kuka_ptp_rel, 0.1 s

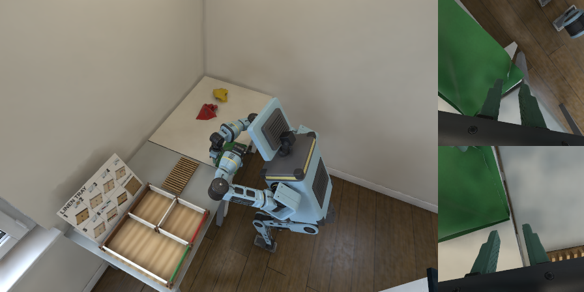R joints 134 -4 -89 65 99 -94 -112, 545 74 893, 0 0 -100, -3 100 0, 34. L joints 139 27 -94 121 -81 80 -48, 410 49 868, 5 -9 -99, -63 77 -10, 25. Torso joints 283. Base. Camera 143 949 2191, 26 -59 -77, -89 -45 4

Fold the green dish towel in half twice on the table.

R: PTP_REL {A1 0.00, A2 0.05, A3 0.01, A4 0.06, A5 0.00, A6 0.01, A7 0.01}
L: PTP_REL {A1 0.01, A2 -1.49, A3 -0.47, A4 -1.14, A5 0.53, A6 0.68, A7 4.17}
